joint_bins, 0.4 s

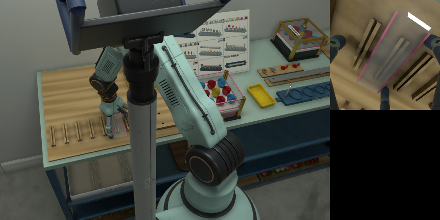R joints -26 39 107 -21 32 -45, 408 182 31, 0 -14 -99, 2 99 -14, 132, tips 0 -74 146, 64 37 147, -64 37 147. Torso joints 272. Base. Camera -389 317 1030, 60 -26 -75, -32 -94 7

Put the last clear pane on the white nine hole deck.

129 128 129 128 127 127 237 128 128 128 128 128 128 128 128 128 128 128 128 128
